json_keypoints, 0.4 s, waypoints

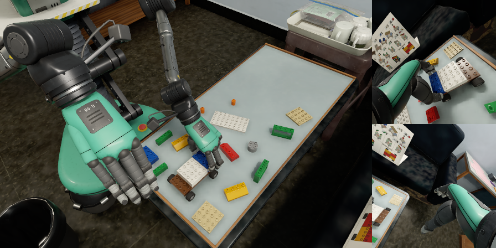R 585 -91 343, 0 0 -100, 100 0 0, 96, tips 15 -12 123, 21 106 124, 4 106 125, -13 107 122, -28 104 102. L 528 119 64, 1 0 -100, -100 -6 -1, 57, tips 15 -10 124, 24 -82 125, 6 -82 125, -10 -43 56, -22 -42 51. Camera 837 -145 699, -54 38 -76, 65 76 -8
{"right": {"points": [584.9, -91.5, 463.0, 526.8, -91.5, 343.0, 642.8, -91.5, 342.9], "thumb": [14.9, -11.9, 123.1], "index": [21.1, 105.6, 124.2], "middle": [3.9, 106.2, 125.3], "ring": [-12.6, 106.7, 121.6], "little": [-28.2, 104.3, 102.2]}, "left": {"points": [527.1, 119.4, 183.8, 489.4, 117.0, 63.6, 566.3, 121.7, 64.1], "thumb": [14.6, -10.0, 124.4], "index": [24.2, -81.9, 125.2], "middle": [6.2, -82.1, 125.4], "ring": [-9.9, -42.5, 55.9], "little": [-21.9, -41.8, 50.6]}}

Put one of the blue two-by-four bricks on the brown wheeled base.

{"right": {"points": [584.7, -91.4, 463.1, 526.6, -91.4, 343.1, 642.6, -91.4, 343.1]}, "left": {"points": [526.1, 118.7, 172.6, 495.9, 116.8, 52.5, 557.5, 120.6, 52.8], "thumb": [19.2, -53.6, 112.4], "index": [22.4, -60.4, 121.4], "middle": [6.0, -61.0, 119.9], "ring": [-10.1, -42.8, 55.9], "little": [-21.5, -41.8, 50.5]}}
